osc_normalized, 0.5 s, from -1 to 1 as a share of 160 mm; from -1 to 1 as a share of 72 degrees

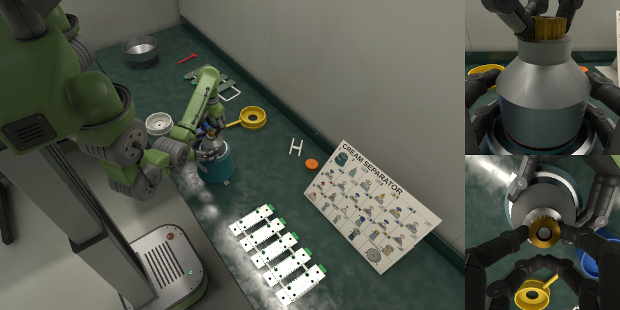R 464 49 1035, 0 0 -100, -57 82 0, 26, tips 18 -19 147, 18 23 147, -18 6 146, -18 -4 146. L 443 41 960, 99 -13 -10, -13 -99 1, 82, tips 18 48 147, 18 -49 146, -18 -48 147, -18 48 147. Base. Camera 58 -735 1919, 34 54 -77, 83 -55 -2

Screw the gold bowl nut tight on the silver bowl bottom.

[0.011, -0.036, 0.003, 0.003, -0.003, -0.268, 0.83, 0.000, 0.000, 0.000, 0.000, 0.000, 0.000, 0.000, 0.000, 0.000, 0.000, 0.000, 0.000, 0.000, 0.000, 0.000, 0.000, 0.000, 0.000, -0.06, 0.000, 0.000, 0.000, 0.000, 0.000, 0.000, 0.000, 0.000, 0.000, 0.000, 0.000, 0.000, 0.000, 0.000, 0.000]
